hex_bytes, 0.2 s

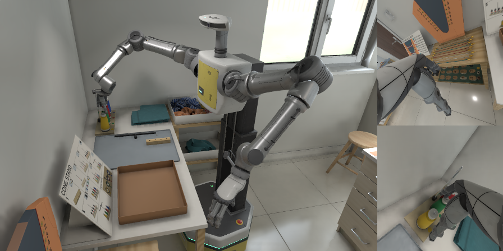R -552 768 1585, -6 100 -4, -53 0 85, 104, tips 9 -10 133, 26 113 135, 6 112 136, -11 43 71. L 133 734 686, 0 100 0, 67 0 74, 104, tips 9 10 133, 25 -112 135, 6 -113 135, -11 -113 131. Base. Camera 948, 1 49 87, 100 -2 0

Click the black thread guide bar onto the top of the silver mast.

8137FF68D8027FB7E41BD8148698047FF78C8078017968008008008008047FD800800800800000800800800800800800800800800800800800800800800
